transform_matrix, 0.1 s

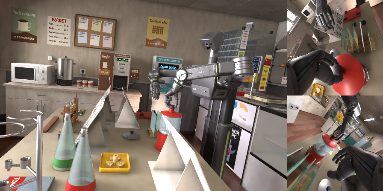R 432 -80 273, 8 20 -98, 26 94 21, 30, tips 13 18 104, 18 61 106, 4 60 105, -10 61 102, -23 62 92. L 438 141 270, -8 20 -98, -41 89 22, 27, tips 14 -19 104, 20 -58 105, 5 -58 104, -8 -35 48, -18 -35 43. Base. Camera 1070 1095 508, -41 -90 -17, -91 40 11
right matrix: -0.962 0.259 0.084 0.432 0.271 0.942 0.199 -0.080 -0.028 0.214 -0.976 0.273; gripper: 0.030; thumb: 0.013 0.018 0.104; index: 0.018 0.061 0.106; middle: 0.004 0.060 0.105; ring: -0.010 0.061 0.102; little: -0.023 0.062 0.092
left matrix: -0.909 -0.409 -0.083 0.438 -0.417 0.886 0.201 0.141 -0.009 0.217 -0.976 0.270; gripper: 0.027; thumb: 0.014 -0.019 0.104; index: 0.020 -0.058 0.105; middle: 0.005 -0.058 0.104; ring: -0.008 -0.035 0.048; little: -0.018 -0.035 0.043
base: 0.000 0.000 0.000

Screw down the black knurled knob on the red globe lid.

right matrix: -0.962 0.259 0.084 0.432 0.271 0.942 0.199 -0.080 -0.028 0.215 -0.976 0.273; thumb: 0.013 0.017 0.105; index: 0.017 0.061 0.106; little: -0.024 0.062 0.091
left matrix: -0.989 0.142 0.031 0.437 0.145 0.967 0.210 0.141 0.000 0.213 -0.977 0.271; gripper: 0.011; thumb: 0.012 -0.036 0.099; index: 0.018 -0.047 0.102; middle: 0.005 -0.050 0.102; ring: -0.008 -0.035 0.047; little: -0.018 -0.034 0.044
